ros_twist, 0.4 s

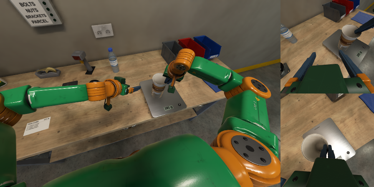R 415 -267 178, 38 -17 -91, -61 -78 -11, 4. L 435 -66 195, 53 -53 -67, -67 -74 6, 80. Camera 123 -22 571, 54 -16 -82, -29 -96 0

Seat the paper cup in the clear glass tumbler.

right_twist: {linear: {x: -0.002, y: 0.000, z: 0.006}, angular: {x: 0.00, y: 0.01, z: 0.00}}
right_gripper: {position: 0.035}
left_twist: {linear: {x: 0.000, y: 0.000, z: 0.000}, angular: {x: 0.00, y: 0.00, z: 0.00}}
left_gripper: {position: 0.080}
